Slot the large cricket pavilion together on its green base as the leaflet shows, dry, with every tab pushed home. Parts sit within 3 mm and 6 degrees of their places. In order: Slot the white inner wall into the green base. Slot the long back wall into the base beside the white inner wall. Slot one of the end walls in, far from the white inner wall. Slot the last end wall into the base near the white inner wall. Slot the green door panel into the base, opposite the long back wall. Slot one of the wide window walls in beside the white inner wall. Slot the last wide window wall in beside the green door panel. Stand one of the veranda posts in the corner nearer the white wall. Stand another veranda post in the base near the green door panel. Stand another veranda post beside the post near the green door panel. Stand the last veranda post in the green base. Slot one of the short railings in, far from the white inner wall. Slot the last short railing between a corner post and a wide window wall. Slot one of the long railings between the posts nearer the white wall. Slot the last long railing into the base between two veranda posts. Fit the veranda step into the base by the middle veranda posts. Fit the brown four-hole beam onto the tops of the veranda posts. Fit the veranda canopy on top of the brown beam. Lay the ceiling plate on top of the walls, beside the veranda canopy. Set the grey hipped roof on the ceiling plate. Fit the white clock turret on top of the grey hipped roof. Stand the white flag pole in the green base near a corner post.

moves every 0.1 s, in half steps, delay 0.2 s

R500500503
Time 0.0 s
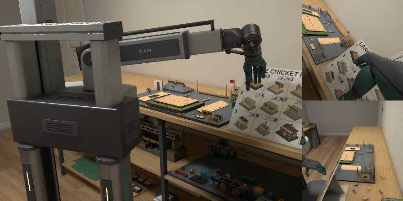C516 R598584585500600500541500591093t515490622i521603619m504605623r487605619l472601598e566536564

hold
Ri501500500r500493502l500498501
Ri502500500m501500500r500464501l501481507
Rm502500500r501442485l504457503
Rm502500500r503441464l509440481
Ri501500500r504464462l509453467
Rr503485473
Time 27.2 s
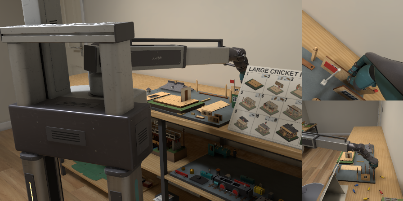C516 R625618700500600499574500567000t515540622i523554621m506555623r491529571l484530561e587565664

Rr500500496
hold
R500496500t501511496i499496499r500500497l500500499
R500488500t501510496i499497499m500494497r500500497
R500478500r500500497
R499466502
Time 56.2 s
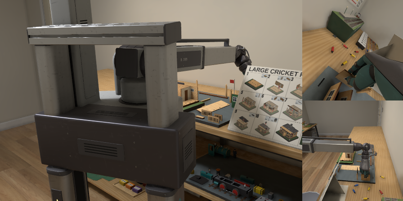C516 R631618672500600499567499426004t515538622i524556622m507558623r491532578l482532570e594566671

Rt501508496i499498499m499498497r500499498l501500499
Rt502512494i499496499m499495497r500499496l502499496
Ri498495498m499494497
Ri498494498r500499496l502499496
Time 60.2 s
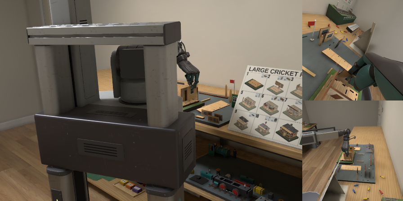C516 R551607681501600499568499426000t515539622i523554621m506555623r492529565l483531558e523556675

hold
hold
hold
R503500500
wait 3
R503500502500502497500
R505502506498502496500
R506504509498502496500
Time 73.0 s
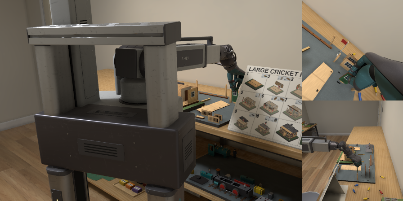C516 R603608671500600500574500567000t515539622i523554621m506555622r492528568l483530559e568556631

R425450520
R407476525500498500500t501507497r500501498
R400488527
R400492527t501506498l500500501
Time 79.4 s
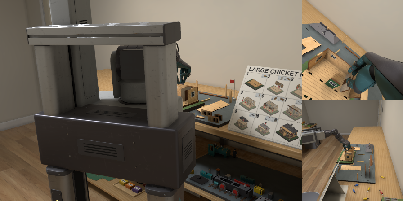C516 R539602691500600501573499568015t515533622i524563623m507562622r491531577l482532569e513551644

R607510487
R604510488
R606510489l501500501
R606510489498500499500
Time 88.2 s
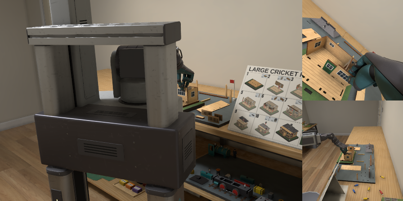C516 R539607679501600502571498571000t515539622i523555621m507554623r492529565l483531558e515556632

R502510501t499507498i500498500l501500501
R502510501
R502510501500498500500
R503510500
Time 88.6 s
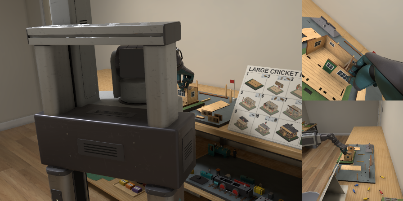C516 R539609679501600502571498571000t515539622i523555621m507554623r492529565l483531558e515557632

R503508500
R503506500
hold
R502502501
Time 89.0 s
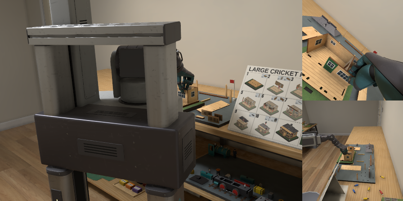C516 R539611679501600502570498571000t514539622i523555621m507554623r492529565l483531558e515558632

R502500501
hold
hold
Rt501508497
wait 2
Rt500504499i500499500m500498499r500500499
Rt499500500i500499500m500499500r500500499l500500499
Rt500499500i500501500m500501500r499500500l499500500
Rr499500500l500500501
Rt500499500i500502501m500501500r500500501l501500501
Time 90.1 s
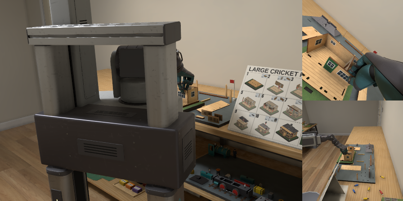C516 R539611679501600502570498571002t514538623i524555621m507554624r493529565l483531557e515558632

Rm500502500r501500500l501500500
Rt500495500i500505501m500505500l501500501
Ri500506501m500508499r500500504l500501504
Rm500506499r499499506l500501506
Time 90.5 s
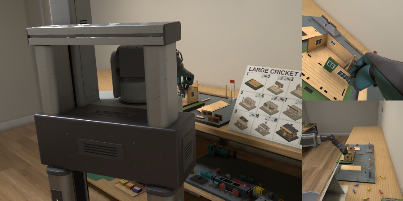C516 R539611679501600502570498571005t514537623i524557622m507556624r493529566l483531558e515558632

Rt501499499r499501509l500500504
Rl500501507
Rr499502505l500501507
R502494501
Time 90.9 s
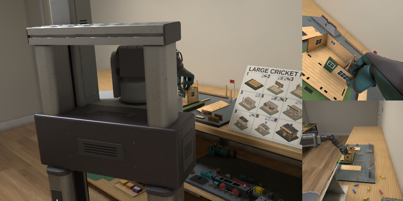C516 R539611679501600502570498571015t515533622i524562623m507563623r492529574l483531563e515558632

R502480501r500501502
R515466503l500500502
R538456505500502500500
R565464509
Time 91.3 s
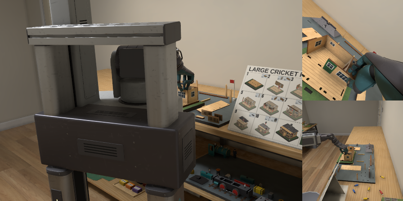C516 R539608679501600502570498571015t515533622i524562623m507563623r491531578l482532569e515557632

R591488513
R604506515500502500500
R609510516
R609510516498504499500
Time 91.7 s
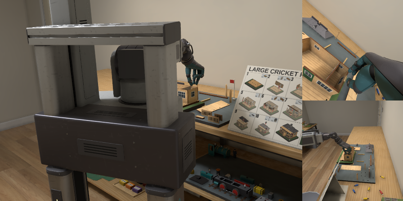C516 R555602681500600502571498571015t515533622i524562623m507563623r492531578l482532570e526552634

R607512515
R607512515
R608510513500502497500
R607510515498504499500
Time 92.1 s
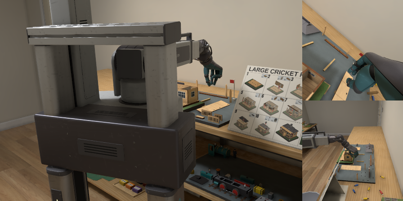C516 R579605684500600501572499569015t515533622i524562623m507563623r492531578l482532570e546553640

R607510515
R607512515501502498500
R603512514500502497500
R590510512
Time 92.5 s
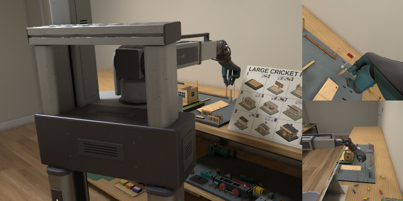C516 R602607687500600500573500568015t515533622i524562623m507563623r492531578l482532570e567555645

R575508511500502500500
R551510507
R527514504500502497500
R509512501
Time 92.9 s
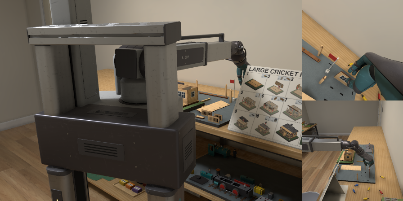C516 R620609690500600499574500567015t515533622i524562623m507563623r492531578l482532570e585557649

R502506501
hold
hold
R501510498502500501500
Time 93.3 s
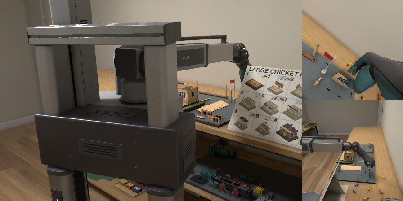C516 R623611690501600499575500567015t515533622i524562623m507563623r492531578l482532570e587559650

R502520497
R504526498
R503528500499500502500
R500524500
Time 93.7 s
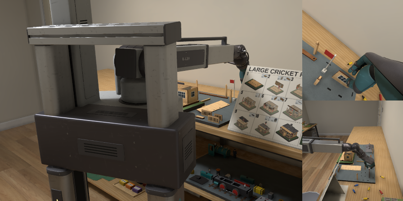C516 R623614690501600500574499567015t515533622i524562623m507563623r492531578l482532570e588561649

R500518500
hold
R502502501
Rt500501500i500498499m499499500
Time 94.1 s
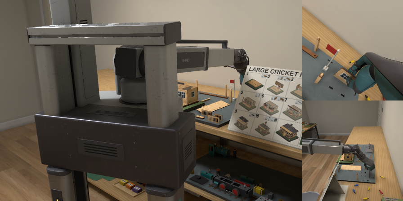C516 R623619689500600499574500567015t515533622i524562623m507563623r492531578l482532570e588565650

Rt500504500i500494499m499496500
Ri500497499m500496500
Rt500504500m500496500
Rt500503500i500499499m500496500
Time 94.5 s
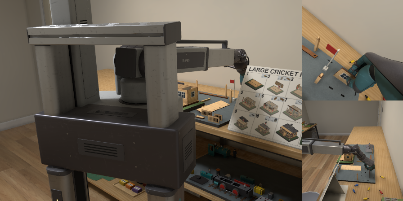C516 R623619689500600499574500567010t515535622i524559622m506561623r492531578l482532570e588565650

Rt500503500i500496499m500496500
Rt500503500i500499500m500496500
Rt500504500i500503501m500495500
Rt500499500i500501500m500501500
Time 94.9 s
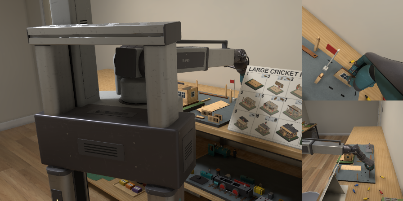C516 R623619689500600499574500567003t515538622i524556621m506556623r492531578l482532570e588565650

Ri500497499m500501500
Ri500497499
Ri500502501
hold
hold
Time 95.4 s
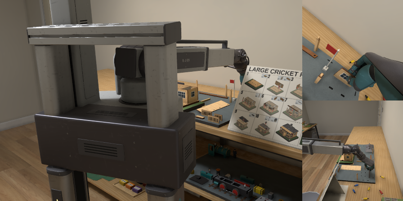C516 R623619689500600499574500567003t515537622i524556621m506556623r492531578l482532570e588565650

Ri500498499
Ri500496499
Ri500497499
Ri500503501
Ri500502500
Ri500502501
